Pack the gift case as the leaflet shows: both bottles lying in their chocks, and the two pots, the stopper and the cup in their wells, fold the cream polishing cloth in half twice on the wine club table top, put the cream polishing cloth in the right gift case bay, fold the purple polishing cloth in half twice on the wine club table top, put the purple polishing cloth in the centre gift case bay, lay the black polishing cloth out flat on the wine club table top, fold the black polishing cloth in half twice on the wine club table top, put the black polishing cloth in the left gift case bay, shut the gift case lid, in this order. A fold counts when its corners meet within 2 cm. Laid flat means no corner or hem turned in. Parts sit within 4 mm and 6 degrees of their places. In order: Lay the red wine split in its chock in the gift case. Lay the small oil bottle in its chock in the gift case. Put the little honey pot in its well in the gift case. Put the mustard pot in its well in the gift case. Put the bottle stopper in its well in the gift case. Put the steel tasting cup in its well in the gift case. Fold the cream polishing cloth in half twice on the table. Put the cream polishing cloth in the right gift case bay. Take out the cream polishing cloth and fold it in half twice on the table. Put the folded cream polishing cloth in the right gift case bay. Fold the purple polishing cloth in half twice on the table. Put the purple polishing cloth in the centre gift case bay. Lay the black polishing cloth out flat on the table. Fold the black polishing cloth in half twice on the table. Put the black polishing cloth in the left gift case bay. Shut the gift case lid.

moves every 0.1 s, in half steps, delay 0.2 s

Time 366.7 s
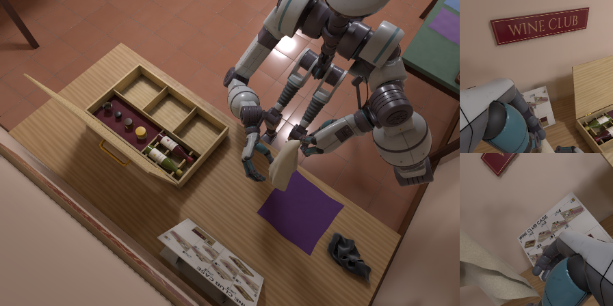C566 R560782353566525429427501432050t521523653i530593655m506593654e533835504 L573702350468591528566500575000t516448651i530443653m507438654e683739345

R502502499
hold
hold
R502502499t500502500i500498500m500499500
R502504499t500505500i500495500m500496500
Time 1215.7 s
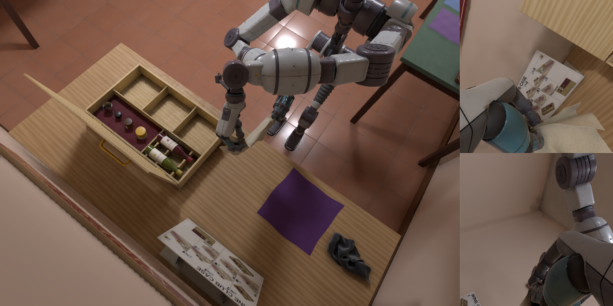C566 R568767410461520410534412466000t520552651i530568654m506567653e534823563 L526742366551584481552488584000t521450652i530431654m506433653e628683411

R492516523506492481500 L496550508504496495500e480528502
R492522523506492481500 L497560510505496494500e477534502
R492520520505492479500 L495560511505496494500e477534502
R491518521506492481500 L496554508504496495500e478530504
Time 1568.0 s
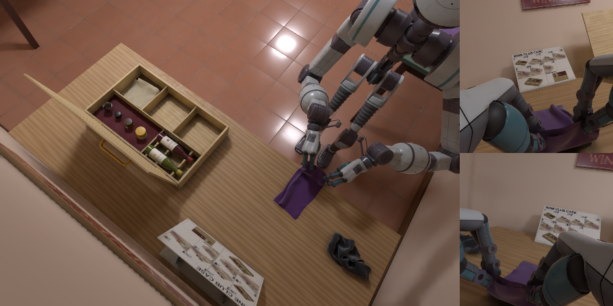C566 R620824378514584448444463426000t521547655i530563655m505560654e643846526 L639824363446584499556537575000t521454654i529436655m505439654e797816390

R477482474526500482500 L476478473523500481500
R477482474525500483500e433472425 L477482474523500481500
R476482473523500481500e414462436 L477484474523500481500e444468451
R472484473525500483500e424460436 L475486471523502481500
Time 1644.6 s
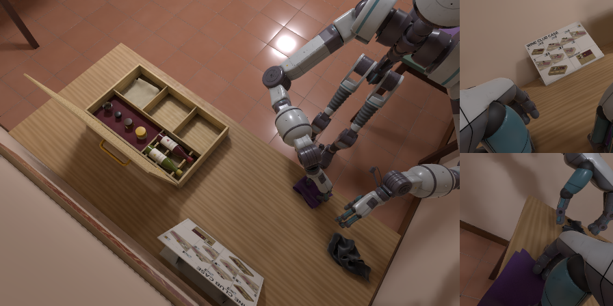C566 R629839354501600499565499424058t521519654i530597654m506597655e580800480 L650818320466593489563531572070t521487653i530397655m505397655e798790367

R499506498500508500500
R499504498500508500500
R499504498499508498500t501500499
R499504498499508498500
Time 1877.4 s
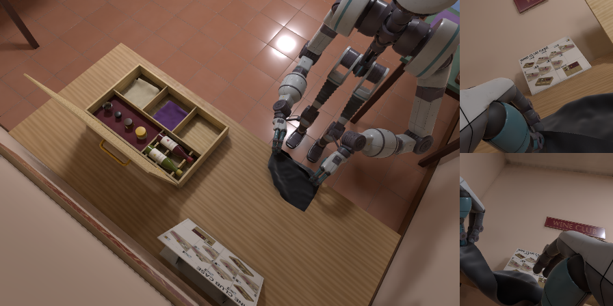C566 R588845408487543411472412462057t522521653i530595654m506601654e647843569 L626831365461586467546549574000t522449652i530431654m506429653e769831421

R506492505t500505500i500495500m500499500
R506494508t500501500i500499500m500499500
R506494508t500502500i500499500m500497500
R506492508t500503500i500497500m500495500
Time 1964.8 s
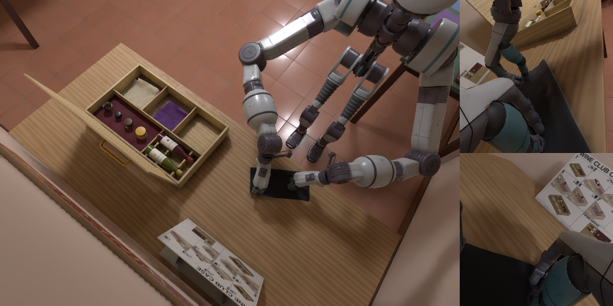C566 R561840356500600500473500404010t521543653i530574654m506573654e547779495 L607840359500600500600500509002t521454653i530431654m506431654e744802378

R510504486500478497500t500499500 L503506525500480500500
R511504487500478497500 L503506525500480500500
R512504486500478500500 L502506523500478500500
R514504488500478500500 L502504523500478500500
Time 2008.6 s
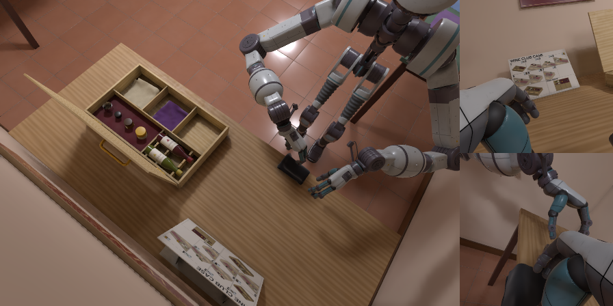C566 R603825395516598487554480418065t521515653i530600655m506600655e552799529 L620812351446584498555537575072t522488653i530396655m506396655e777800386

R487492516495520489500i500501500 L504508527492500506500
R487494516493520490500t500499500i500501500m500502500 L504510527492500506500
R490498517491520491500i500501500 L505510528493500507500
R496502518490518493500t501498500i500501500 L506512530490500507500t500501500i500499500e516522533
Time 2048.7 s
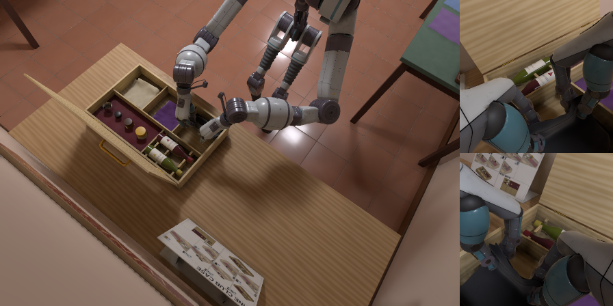C566 R477825430528596497460509409000t521545655i530565656m506564656e490819558 L496825416490596526575491565000t522452652i530432653m506431653e633796437

R491508494 L496508491
R494508495 L497508492498500501500
R494506495498498501500 L499508491e502496496
R494508495 L499508491498500501500
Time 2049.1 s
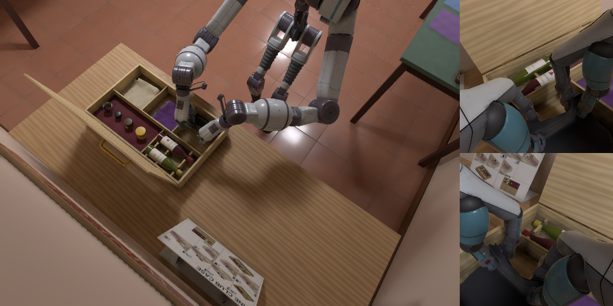C566 R476826429527596497460508409000t521545655i530565656m506564656e490819557 L495827415489596525576492565000t523452652i530432653m506431653e633796437

R492508496498500501500 L497508490
R492508496 L497508492497500502500
R492508496498500501500 L499508491
R494508495497500502500 L499510491
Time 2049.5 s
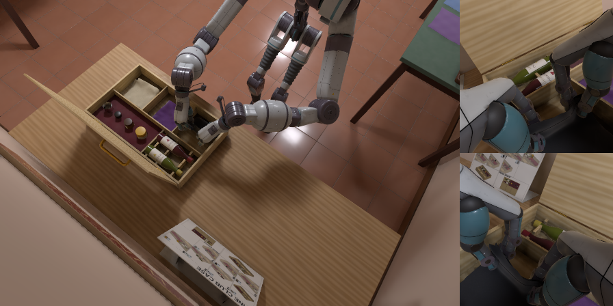C566 R475828427526596496461507408000t521545655i530565656m506564656e490819557 L494829413488596524576493565000t523452652i530432653m506431653e632796437

R495508496 L499510491498500501500
R495510496497500502500 L499510491497500502500
R492510496 L499510491498500504500
R492510496497500502500 L499510491498500504500
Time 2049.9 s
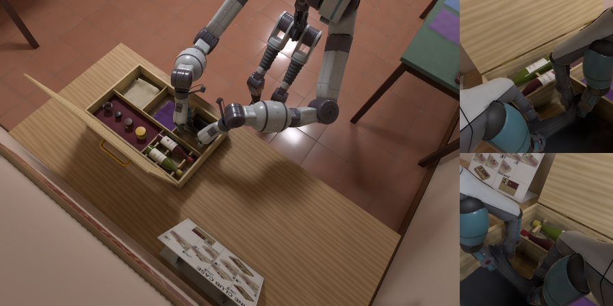C566 R474830426526597495461506408000t521545655i530565656m506564656e490819557 L493831412487597523576495565000t523452652i530431653m506431653e632797437

R493510497497500502500 L497510492497500502500
R496510498495500503500 L500508493495500503500
R494510499 L499508496
R496508498496500501500 L501506494498500504500
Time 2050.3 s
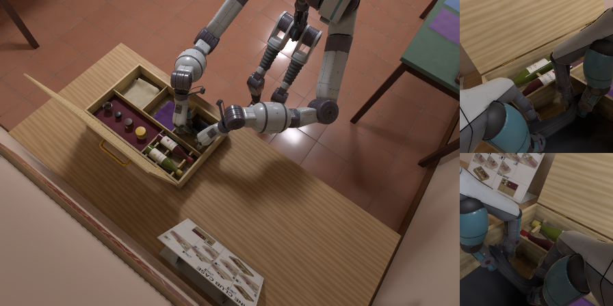C566 R473832425524597493461503408000t521545655i530565656m506564656e491820557 L492833410485597521576497565000t523452652i530431653m506431653e632798438

L499504496
R498504501
hold
L502500499
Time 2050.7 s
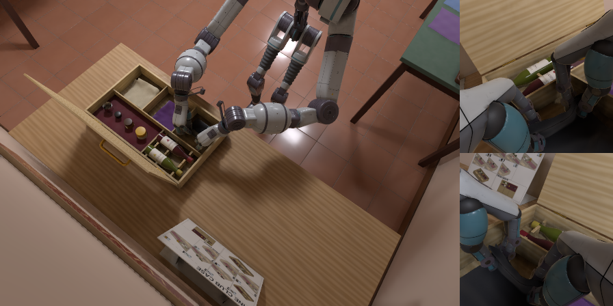C566 R473833424524597490461501408000t521545655i530565656m506564656e492821558 L492834410483597520576500565000t523452652i530432653m506431653e633799439

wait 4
R497502502t501518495 L503500500t500491497i499507498m500502499
R498502504t501514496i499491497m500497498 L504500502t500488496i499509497m500503499
R499502506t500506498i499499499m500502499 L505498504t500492497i499506498m500502499
R499502506500500503500m500501499 L505498504t499500500i500499500m500497501
R499502506t500502498i500505499m501504499 L504498502t499505502i500495501m500494502
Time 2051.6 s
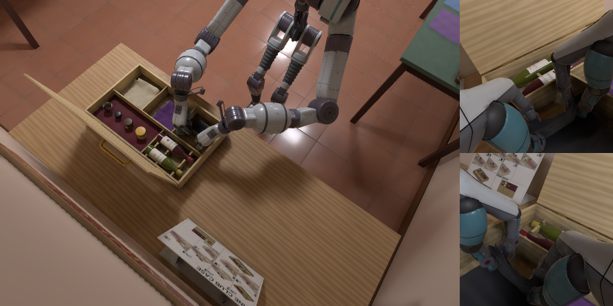C566 R473833424524597490461500408000t521545655i530566656m505564656e492821559 L492834410483597520576500565000t523452652i530432654m506432653e633799439

R499502506t499504499i500500498m501501499 L504498502t499506502
R501498504t499500499i500503498m501505499 L503498505t499509501i500493501m500494501
R502498503t499495499i500506498m500507500 L503500505t499505500i500496500
Rt500491499i500509498m500509500 L502500503
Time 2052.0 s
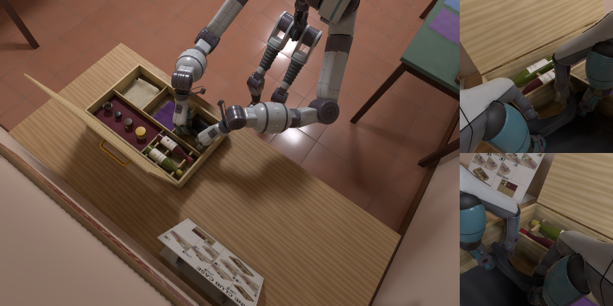C566 R472834425523597490461500408001t522547653i530569655m506568654e492821560 L493834411483597520576500565008t522456653i530428654m506427655e634799439

Rt500492500i500507500m499506500
Rt500496501i500503502
Ri500499502
hold
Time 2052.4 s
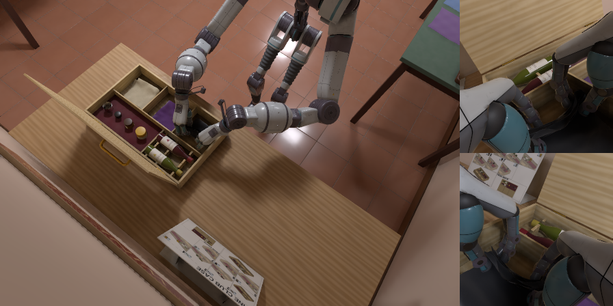C566 R473833426523597490461500408016t521541652i530577653m506576654e492821560 L493833411483597520576500565017t521460653i530424654m506423655e635799439

Rm500499501
hold
L500500500498498501500
R503500500496502501500 L500498500495498503500
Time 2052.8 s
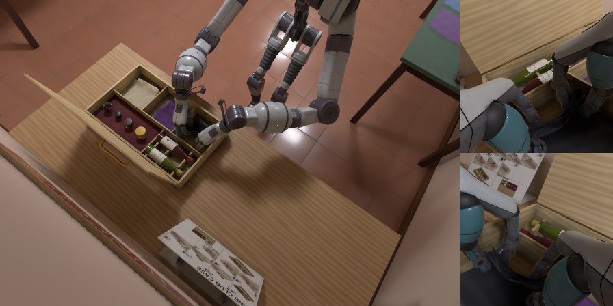C566 R473833426523597490461500408016t521540653i530576655m505577655e492821560 L493833411483597520576500565017t521460653i530424654m506423655e634799439

R504498502491504504500 L503498500493498507500
R506498505486504505500 L504496502491498511500
R505496507485504506500i500501500m500501500 L505498504488496514500
R505498507483504507500 L503498505486496515500
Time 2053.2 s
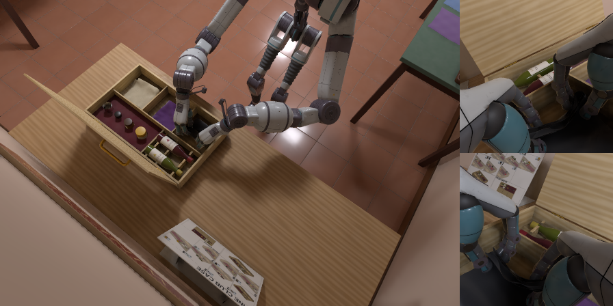C566 R473833426521597486459495409016t521540653i530576655m505576655e493823562 L493833411480597516575505566017t521461653i530424654m506423655e636800440

R505498504481504508500t500499500m500502500 L504498502486496515500t500501500i500499500m500499500
R507498503480504509500i500501500 L504498502486496515500
R506496501478504511500 L502498503483496517500t500502500i500498500
R506500501476506512500t500498500i500502500m500502500 L502498503481494518500t500502500i500498500m500498500
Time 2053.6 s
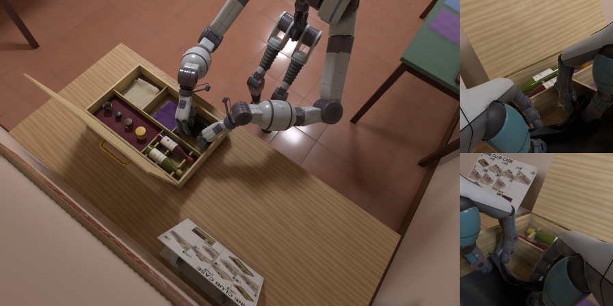C566 R474832426516595473457482411018t521539653i530577655m505577655e496827568 L494832411469595506572519567017t521461653i530423654m506423655e641805443

R506498501476508515500i500501500m500501500 L502496503479494519500
R506496501476508515500t500497500i500503500m500503500 L501496504479494519500t500503500i500497500m500497500e521534537
R504494499476506515500t501499500i500501500m500500499 L501496504479494519500t500502500i500499500e518536539
R502496499478506513500t501496500i500504500m500504500 L500494500481494518500t501505500i500496500m500496500e512536541
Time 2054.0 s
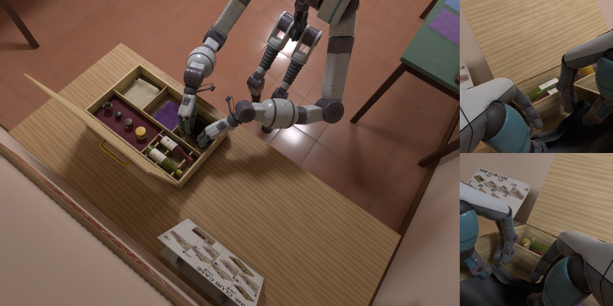C566 R475831426506590458456464418021t521537653i530578655m505579655e503832575 L494831411458590492566537565021t521463653i530421654m506421655e646811448

R502500499479504512500t500499500i500501500m500501500 L499498498482494515500t501501500i500499500m500499500e509538540
R500496497481504511500t500496500i500504500m500504500 L498494497483496514500t500504500i500495500m500496500
R498496497483502510500t500499500i500501500m500501500 L498496497485498513500t500501500i500498500m500499500
R497494495483502510500t500496500i500504500m500504500 L497496495486498515500t500505500i500495500m500495500
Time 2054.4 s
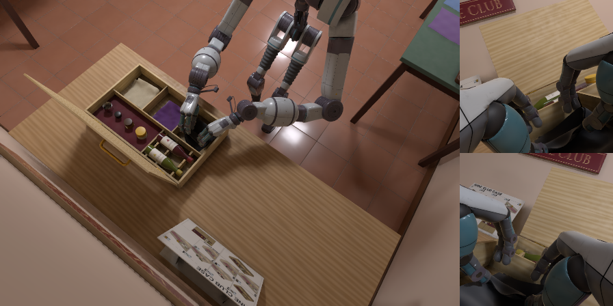C566 R475830425496583444457448426027t521535654i530581655m505582655e510837580 L493829411448583479558552562028t521466653i530418654m506418655e649818456

R495496496484502509500t500499500i500501500m501500500 L497498495486498512500t500501500i500499500m500499500
R497496495487502506500t500496500i500504500m500504500 L497498495488498511500t500504500i500497500m500496500
R494494492489502505500t500498500i500502500m500502500 L494494492491498509500t500501500m500498500
R496496491493500505500t500497500i500502500m500503500 L493498493495500506500t500503500i500497500m500497500
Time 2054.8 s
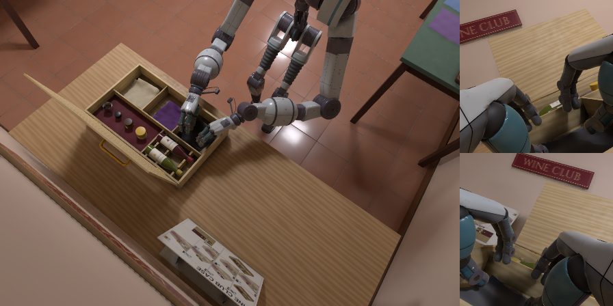C566 R474828424490576435460437433032t521532653i530584655m506584655e515839582 L492828409441576471553563557035t521469653i530414654m506414655e650823462

R494496492497500502500t500495500i500505500m500505500 L491496491t500506500i500494500m500495500
R493494490t500499500i500501500m500500499 L491496491498500501500t500501500i500499500m500500499
R493496490498500501500t500497500i500503500m500502500 L491494491498500501500t500503500i500497500m500497500
R495496489t500495500i500504500m500505500 L493496490497500502500t500505500i500496500m500495500
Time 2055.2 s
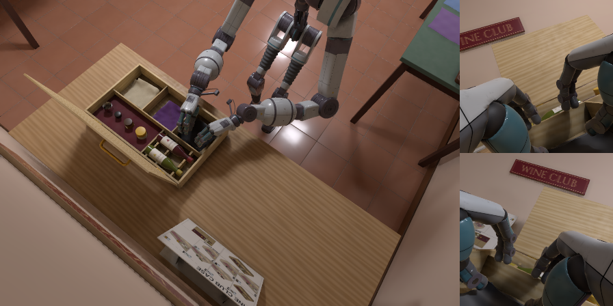C566 R472827422488573432461434436040t521528653i530588655m506589655e516839582 L491827408438572468550567555043t521473653i530410655m505410655e648826465

R494496492498500501500t500499500i500501500m500501500 L493496490t500502500i500499500m500498500
R494496492t500497500i500503500m500503500 L494496492t500504500i500497500m500497500
R493496490498500501500t500495500i500505500m500505500 L494496492t500505500i500495500m500495500
R493496490t501500500i499500500m500501500 L493498490t500501500i500499500m500499500
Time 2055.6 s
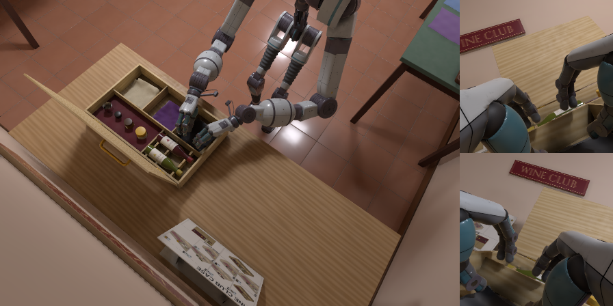C566 R471826420488572432462433436046t521525653i530591655m506591654e515839580 L489826406438571467550568554049t521477653i530407655m505407655e647826465

R493498490t501498500i500502500m500502500 L491498491t500503500i500498500m500498500
R493500490t500496500i500504500m500504500 L491498491t501505500i500496500m500496500
R493498490t500491500i500509500m500508500 L493498490t500509500i500492500m500492500
R493498490502500499500t500499500i500501500m500501500 L495498489t500501500i500499500m500499500
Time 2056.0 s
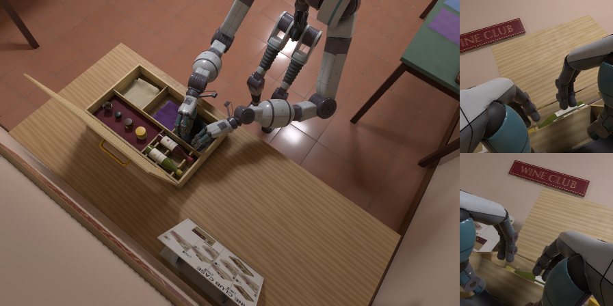C566 R470825418487571431462432437050t521523653i530593655m506594654e514838578 L488825404438571467550568554055t521480653i530405655m505404655e645825464

R493498490t500498500i500501500m500501500 L493498490502500499500t500502500i500498500m500498500
R494500492t500497500i500503500m500503500 L493500490t500503500i500496500m500496500
R494500492t500499500i500500499m501500500 L493498490t501500500i500499500m500499500
R494498492t500497500i500503500m500503500 L493498490t500503500i500497500m500497500
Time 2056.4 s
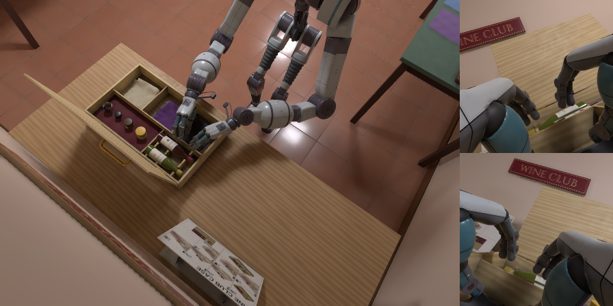C566 R468825416488572432462433436059t521518654i530598655m506598655e512837576 L486825402438572468550568554064t521484653i530400655m505400655e643824463

R494498492t500495500i500505500m500505500 L494498492t500505500i500496500m500496500
Rt500491500i500509500m500509500 L497500495t500509500i500492500m500492500
Rt500489500i500510500m500511500 L499500498t500510500i500490500m500490500
R500500500t500491500i500509500m500509500 Li500493500
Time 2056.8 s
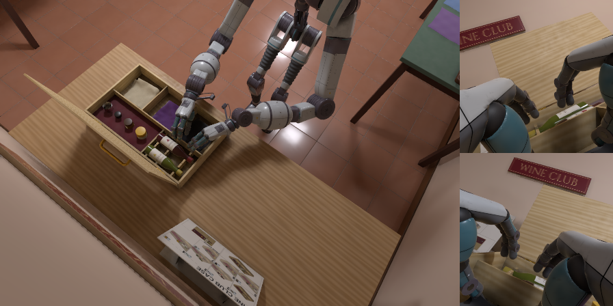C566 R467825414488572432462433436069t521514654i530603655m506603655e511836574 L485825400438572468550567554073t521489653i530395655m505395655e642823461

L500500500
Lt500501500m501499500
L499500498502500499500t500502500i500498500m501498500
L496500498i500499500m500499500
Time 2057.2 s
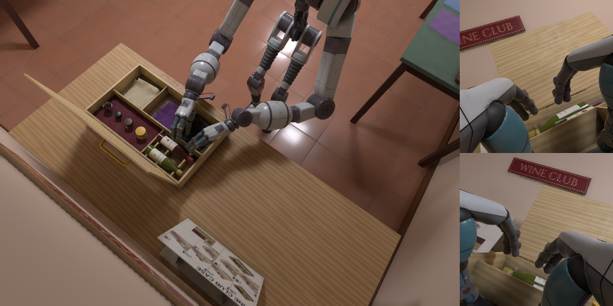C566 R467825414488572432462433436089t521504654i530613655m506613655e511836574 L485825400438572468550568554090t521497653i530387655m505387655e641823461

L494498495503500498500t500504500i500496500m500496500
L494500495503500498500t500501500i500499500m500499500
L494496492503500498500t500504500i500496500m500496500
L493500493503500498500t500501500i500498500m500498500e496484481
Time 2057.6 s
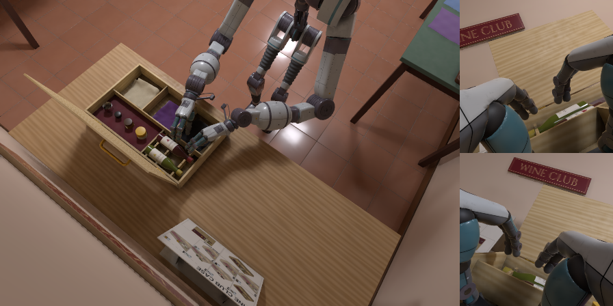C566 R467825414488572432462433436090t521503654i530613655m506613655e511836574 L484825399439573469551566556096t521500653i530384655m506384655e641822460

L491498491503500498500t500505500i500495500m500495500e495484482
L493502490t500501500i500499500m500498500
L493502493t500504500i500496500m500496500
R500500500 L495502496t500506500i500494500m500494500
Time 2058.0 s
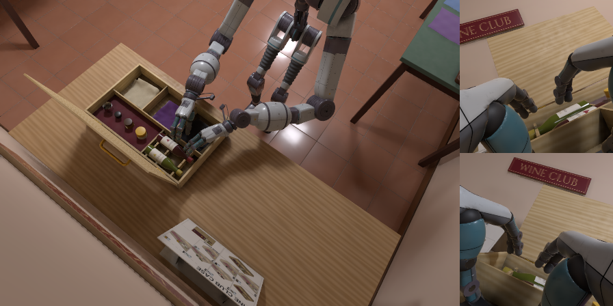C566 R467825414488572432462433436090t521503654i530613655m506613655e511836574 L483825398440574471552564557103t521504653i530380655m506381655e640819457

L498500497
hold
hold
hold
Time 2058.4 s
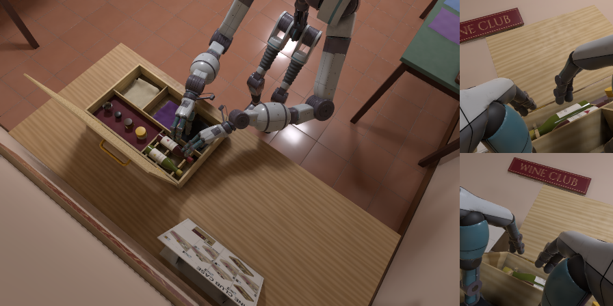C566 R467825414488572432462433436090t521503654i530613655m506613655e511836574 L482825397440574471552564557116t521510653i530374655m506375655e638819457

hold
L500504500
L500508500
L500510500
L500508500
hold
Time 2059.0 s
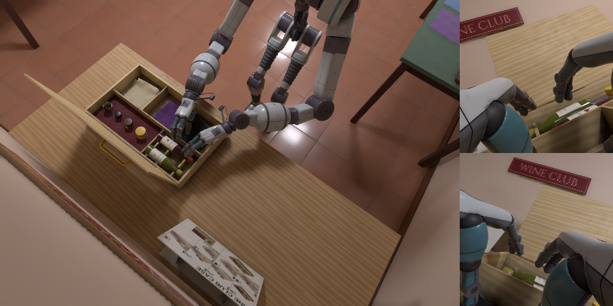C566 R467825414488572432462433436090t521503654i530613655m506613655e511836574 L482826397440575471552564557116t521510653i530374655m506374655e638819457

L500504500
Lt501500500
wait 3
L500500500
Lt500501500
L497502500t500502500
hold
L500502500
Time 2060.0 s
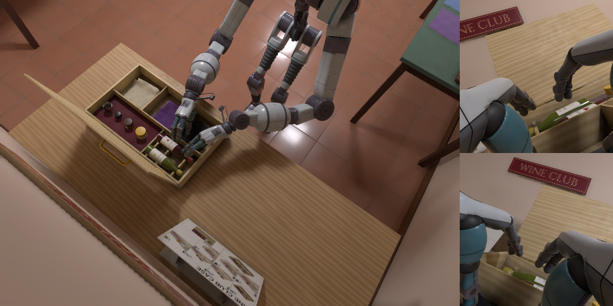C566 R467825414488572432462433436090t521503654i530613655m506613655e511836574 L482827397440575471552564557115t522509653i530374655m506374655e638819457

hold
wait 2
L499502498
L498502497
L497502495
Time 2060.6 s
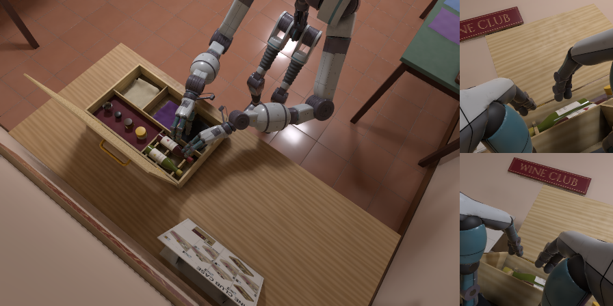C566 R467825414488572432462433436090t521503654i530613655m506613655e511836574 L482827397440575471552564557115t522509653i530374655m506374655e638819457

L494502495
L493502493
L494502492t499501499
L495502493
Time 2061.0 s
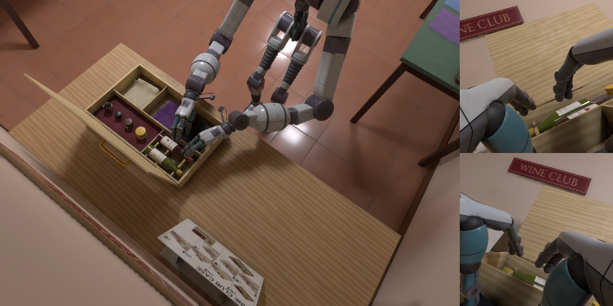C566 R467825414488572432462433436090t521503654i530613655m506613655e511836574 L481827396440575471552564557116t522510653i530374655m506374655e638819457

L495502493
L495502493
L494500492
L494502495t499499500
